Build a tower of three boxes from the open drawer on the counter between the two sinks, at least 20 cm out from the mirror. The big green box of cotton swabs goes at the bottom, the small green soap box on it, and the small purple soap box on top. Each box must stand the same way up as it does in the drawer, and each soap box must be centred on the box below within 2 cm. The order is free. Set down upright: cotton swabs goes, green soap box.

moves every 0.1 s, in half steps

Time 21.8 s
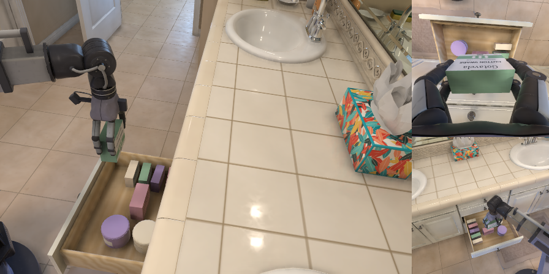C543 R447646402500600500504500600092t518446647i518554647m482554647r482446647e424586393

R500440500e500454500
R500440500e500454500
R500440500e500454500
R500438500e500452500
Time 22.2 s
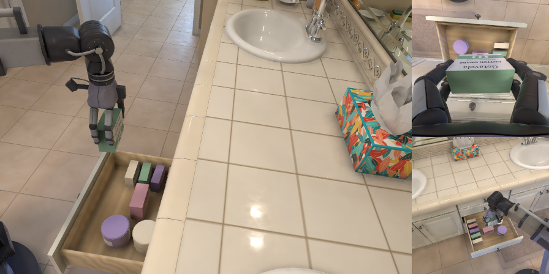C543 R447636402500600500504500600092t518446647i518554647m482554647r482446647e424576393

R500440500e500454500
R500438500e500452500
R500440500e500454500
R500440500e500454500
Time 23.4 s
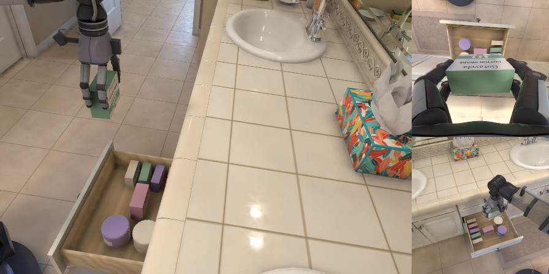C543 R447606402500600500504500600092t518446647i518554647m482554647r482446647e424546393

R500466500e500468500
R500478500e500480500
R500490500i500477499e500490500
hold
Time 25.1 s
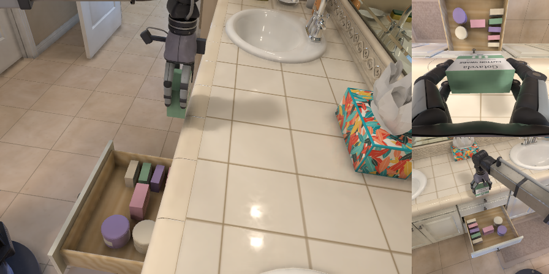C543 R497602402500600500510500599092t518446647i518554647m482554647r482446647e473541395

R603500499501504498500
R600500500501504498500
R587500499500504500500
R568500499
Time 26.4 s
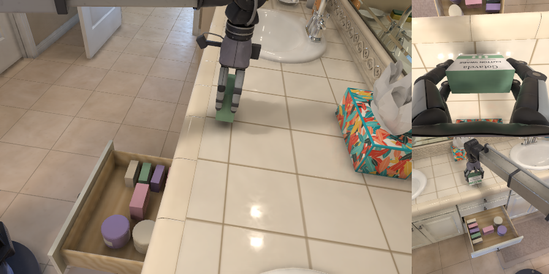C543 R525602402500600500514500599092t518446647i518554647m482554647r482446647e500541396

R500532500e501532498
R500528500e501528498
hold
hold
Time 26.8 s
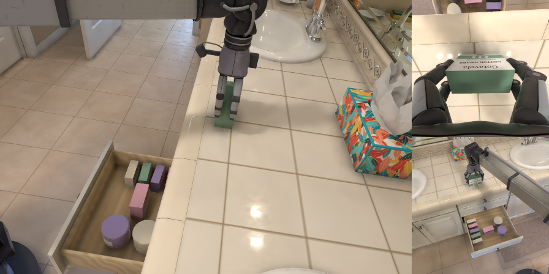C543 R525608402500600500514500599092t518446647i518554647m482554647r482446647e500546396

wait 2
Rt500513501i500480500m500480500r500520500
Rt500506501i500491501m500491501r500509501
Rt500499500i500501500m500501500r500499500
hold
Rt500499500i500501500m500501500r500499500
Rt500498500i500501500m500501500r500499500
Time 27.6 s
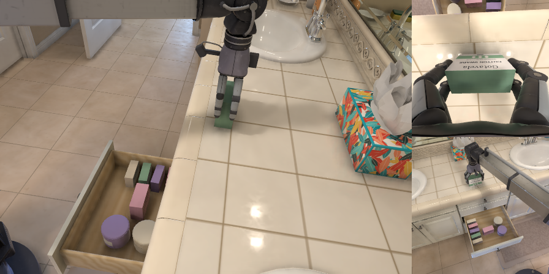C543 R525607402500600500514500599098t518443647i518557647m482557647r482443647e500546396

Rt500497500i500503500m500503500r500497500
Rt500490500i500510500m500511500r500489500
Rt500488500i500513500m500514500r500485500
Rt500490499m500510499r500490499
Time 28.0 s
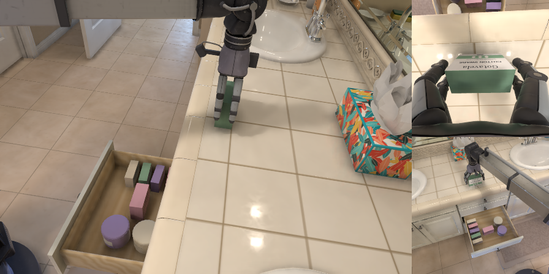C543 R525607402500600500514500599122t518431647i518569647m482570647r482429647e500546396

hold
hold
hold
hold
hold
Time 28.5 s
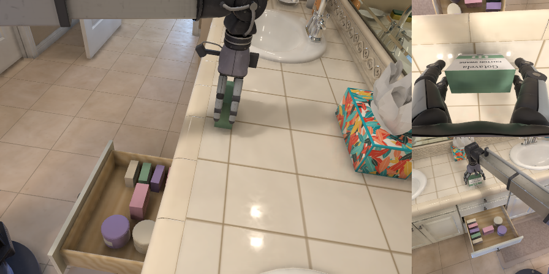C543 R525607402500600500514500599126t518428646i518571647m482571647r482429647e500546396

R487500502
R469500505
R445500509
R429500509t500502501i500499500m500499500r500501500
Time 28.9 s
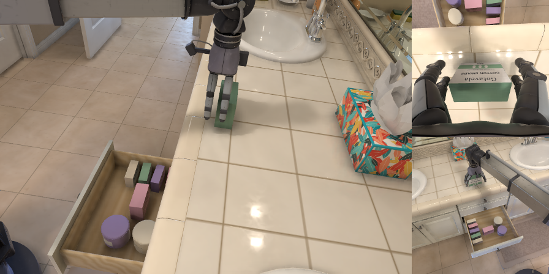C543 R517607403500600500514500599126t518428646i518571647m482571647r482429647e495546397

R416500512500484500500t500508501i500494500m500493500r500507500
R411500516502462501500t500513500i500489500m500488500r500512500
R411500523502440501500i500489500m500488500r500512500
R412500529500426500500t500507500i500489500m500489500r500511500
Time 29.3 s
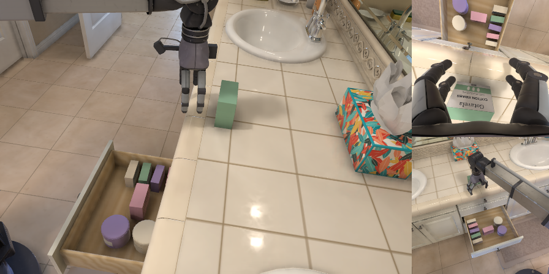C543 R499607407500600500484500599102t518441647i518559647m482558647r482442647e477546399

R413500536500418500500t500504500i500489500m500488500r500511500
R416500543500416500500t500504500i500489500m500488500r500512500
R422500549499418502500t500506500i500489500m500488500r500512500
R423500554499416502500t500508500i500489500m500488500r500512500
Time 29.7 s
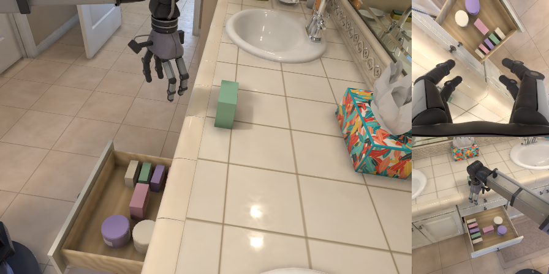C543 R484607415500600500437500577085t518447647i518547647m482546647r482454647e460546406

R428500557500418500500t500509500i500489500m500488500r500512500
R429500560500416500500t500509500i500489500m500488500r500512500
R438500556500424500500t500509500i500488500m500488500r500512500
R449500549502438501500t500509500i500488500m500495500r500506500
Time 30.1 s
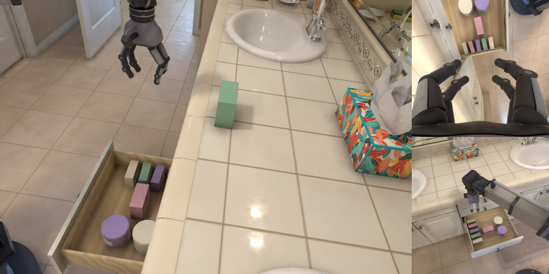C543 R469607426501600499405501530060t518458647i518534647m482531647r482468647e447546415

R464500537502454501500t500511500i500494500m500495500r500505500
R476500525500468500500t500512500i500495500m500496500r500504500
R486500515500482500500t500501499i500496499m500497499r500503499
Rt500505498i500489497m500489497r500511497
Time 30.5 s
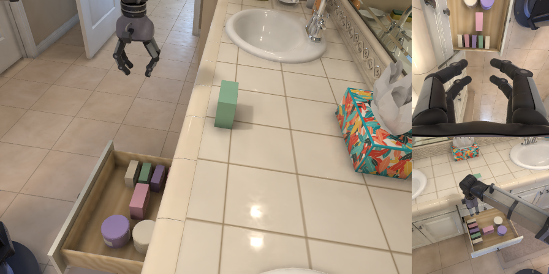C543 R464607433501600500400501505040t518469646i518525647m482525646r482475646e441546420

Rt500504500i500499500m500499500r500501500
Rt500505500i500495499m500495499r500504499
Rt500499501i500504501m500504501r500496501
R500502500t500501501m500503501r500497501
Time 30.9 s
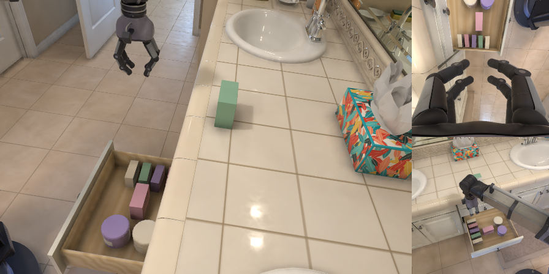C543 R464607432500600500400500505033t518473646i518522646m482523646r482477646e442546420

R500508500i500504501
R500516500t500502500e503516499
R500522500e503522499
R500528500e503528499
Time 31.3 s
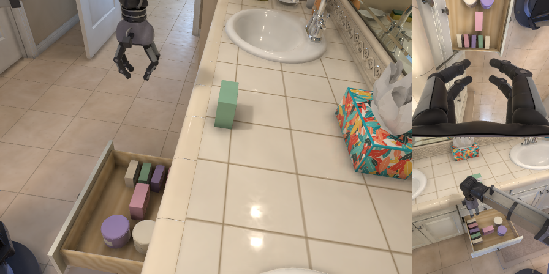C543 R464611432500600500400500505034t518475647i518524647m482525647r482475647e442549420

R500536500e502536501
R500542500e502542501
R502550501e502546501
R500554500e503546499
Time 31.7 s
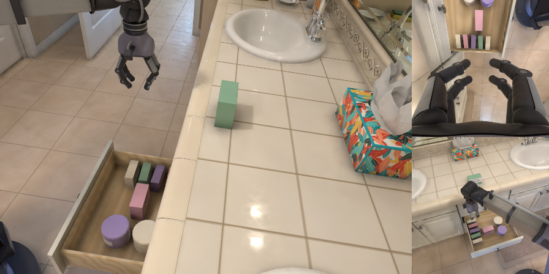C543 R464620433500600500400500505034t518475647i518525647m482525647r482475647e442557420

R500560500e503546499
R500560500e503546499
R500560500e502546501
R500562500e502546501
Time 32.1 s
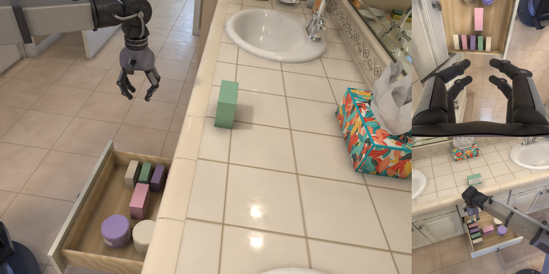C543 R464630432500600500400500505034t518475647i518525647m482525647r482475647e442567420

R500560500e502548501
R500558500e502546501
R500562500e502548501
R500562500e503548499
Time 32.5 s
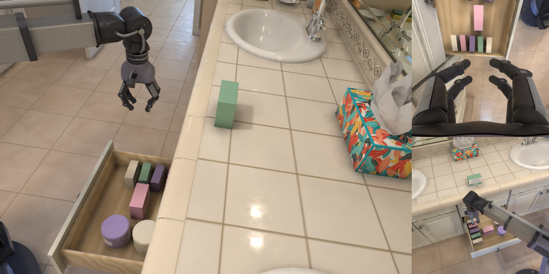C543 R464640432500600500400500505034t518475647i518525647m482525647r482475647e442577420

R500562500e503546499
R500562500e502546501
R500560500e502546501
R500560500e502546501
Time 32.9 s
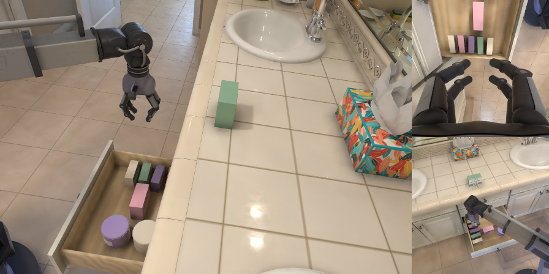C543 R464648432500600500400500505034t518475647i518525647m482525647r482475647e442587420

R500560500e502546501
R500562500e502546501
R500560500e502546501
R500560500e502546501
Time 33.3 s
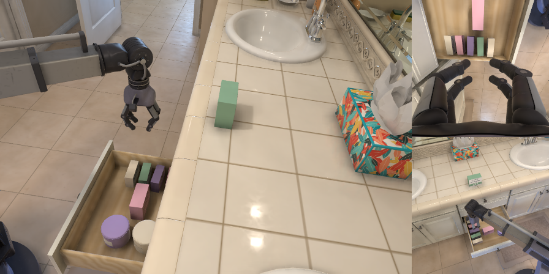C543 R464660432500600500400500505034t518475647i518525647m482525647r482475647e442597420

R500560500e502546501
R500560500e503546499
R500560500e503546499
R500560500e502546501
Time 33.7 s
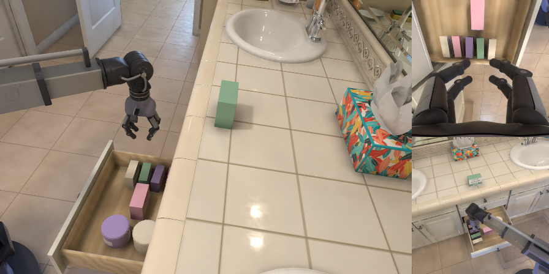C543 R464670432500600500400500505034t518475647i518525647m482525647r482475647e442607420

R500558500e502546501
R500562500e502546501
R500560500e502548501
R500560500e502546501
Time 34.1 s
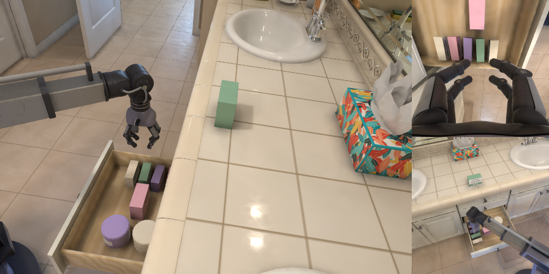C543 R464680432500600500400500505034t518475647i518525647m482525647r482475647e442617420

R500560500e502546501
R500558500e502546501
R500560500e502546501
R500560500e502546501
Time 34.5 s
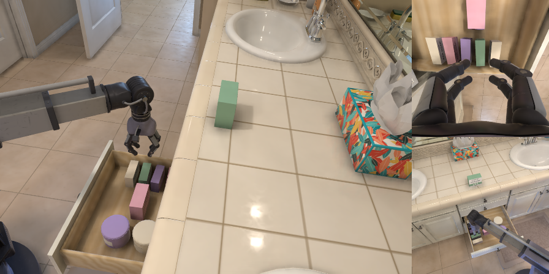C543 R464690432500600500400500505034t518475647i518525647m482525647r482475647e442627420

R500558500e502546501
R500560500e502546501
R500556500e502546501
R500552500e502546501
